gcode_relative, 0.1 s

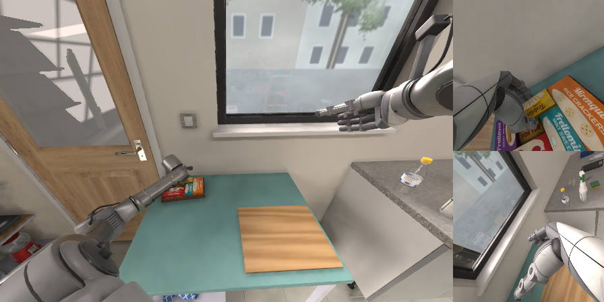R 610 -1 564, 36 82 -44, 78 -52 -34, 104, tips 9 -10 133, 25 112 135, 7 113 135, -11 113 131. L 612 631 47, 1 -1 -100, -77 -64 0, 40, tips 14 -22 134, 26 -78 135, 7 -78 136, -11 -46 60. Base. Camera 134 47 691, 74 43 -52, 50 -87 0

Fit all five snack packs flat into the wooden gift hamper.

T1 G91 G1 X-0.6 Y0.0 Z0.3
T2 G91 G1 X-0.6 Y0.2 Z0.0 A0.0 B0.0 C0.0 S40.8
